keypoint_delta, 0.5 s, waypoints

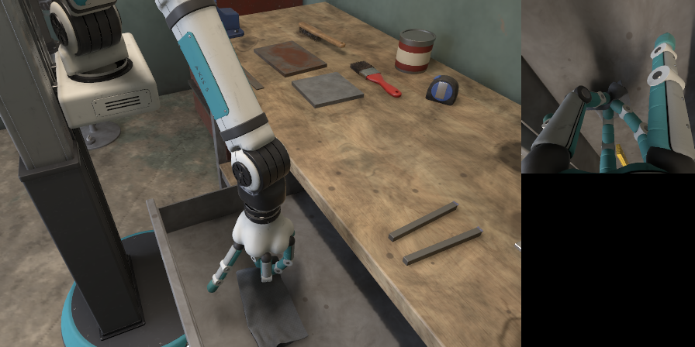R -8 620 473, 0 100 -1, 65 -1 -76, 2, tips 0 -9 143, 98 -32 141, 6 7 144, -5 8 143, -98 -32 141. Camera 702, -2 63 77, 100 3 0

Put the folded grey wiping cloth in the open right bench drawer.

R480543548502500498496500505t500508495i501499499m494493495r505493495l499500499
